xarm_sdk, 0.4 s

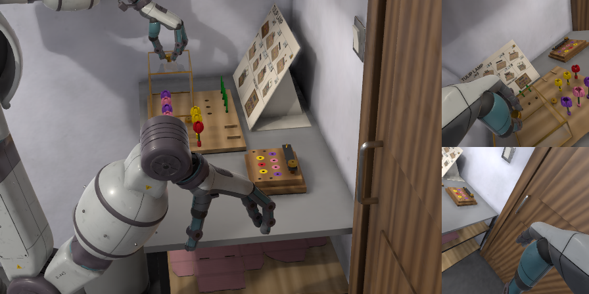R 419 -406 257, 0 0 -100, 100 0 0, 119, tips 21 -13 152, 30 130 154, 6 130 155. L 699 608 197, 1 0 -100, -90 44 -1, 15, tips 21 -38 153, 34 -73 155, 9 -75 154. Base. Camera -42 -1424 1068, 36 80 -49, 90 -42 -3
right.set_servo_cartesian([418.6, -406.3, 257.3, -180.0, 0.0, 90.0])
right.set_gripper_position(850)
right.move_thumb(21.3, -13.5, 151.9)
right.move_index(30.0, 129.6, 153.6)
right.move_middle(5.7, 130.2, 154.5)
left.set_servo_cartesian([699.2, 608.0, 196.7, -179.5, 0.2, -116.3])
left.set_gripper_position(108)
left.move_thumb(21.4, -38.4, 152.9)
left.move_index(34.2, -73.4, 154.8)
left.move_middle(9.1, -74.6, 154.4)
base.move(0.0, 0.0, 0.0)

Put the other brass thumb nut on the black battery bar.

right.set_servo_cartesian([418.4, -406.3, 257.4, -180.0, 0.0, 90.0])
left.set_servo_cartesian([705.8, 627.6, 197.1, -179.5, 0.3, -116.3])
left.set_gripper_position(0)
left.move_thumb(23.4, -60.4, 145.9)
left.move_index(32.2, -61.3, 150.8)
left.move_middle(8.1, -63.5, 149.6)
base.move(-0.1, -0.1, 0.0)
